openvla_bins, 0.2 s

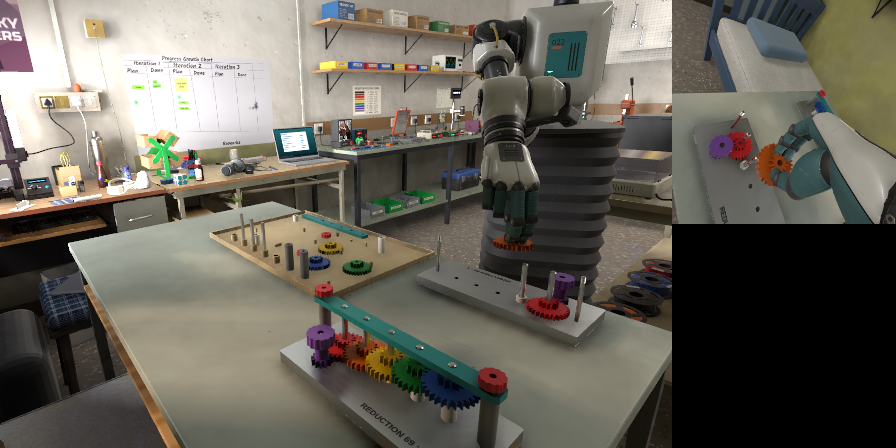R 278 12 627, 3 95 30, -17 30 -94, 17, tips 15 32 124, 23 64 125, 7 64 125, -10 43 56, -22 42 51. Base. Camera 1160, -3 -95 -30

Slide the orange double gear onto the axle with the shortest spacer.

137 136 123 129 128 128 7 128 128 128 128 128 128 128 128 128 128 128 128 128 128 128 128 128 128
